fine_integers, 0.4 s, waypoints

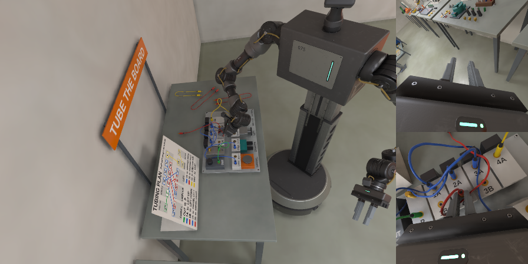R 424 -329 924, 32 -57 -75, -87 -49 0, 12. L 446 468 1086, 86 24 -45, -8 -81 -58, 28. Base. Camera 978 402 2083, -31 -56 -77, -74 65 -18
42426,-32921,92411,22884,-13297,8604,1151,44627,46814,108633,-22618,5104,-12650,2849,0,0,0

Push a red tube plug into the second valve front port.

42425,-33048,91528,23100,-13392,8369,3550,44887,46669,108629,-22625,5122,-12613,2849,-1,-3,0
